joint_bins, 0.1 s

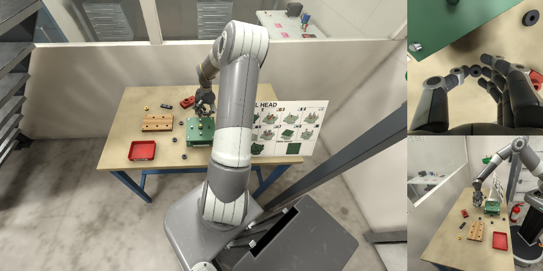R joints 46 40 19 98 -30 52 -59, 548 -297 61, 1 1 -100, 90 44 1, 23, tips 0 -23 175, 30 19 177, 0 23 178, -30 18 177. Torso joints 816. Base. Head -36 55. Camera -1 114 794, 46 -34 -82, -59 -81 0

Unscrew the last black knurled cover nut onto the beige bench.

127 132 127 128 128 124 131 13 128 128 128 128 128 128 128 128 128 128 128 128 128 128 128 128 128 128
